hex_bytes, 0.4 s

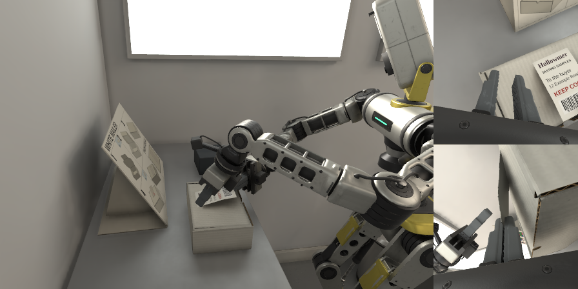R 60 451 738, -68 9 -73, 11 99 2, 0. L -20 403 606, -42 88 20, 43 0 90, 19. Base. Camera 551, 1 39 92, 100 -3 0

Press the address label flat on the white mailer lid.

8068198045828049E8FFF8CAA1C94B800800800D2B800800800
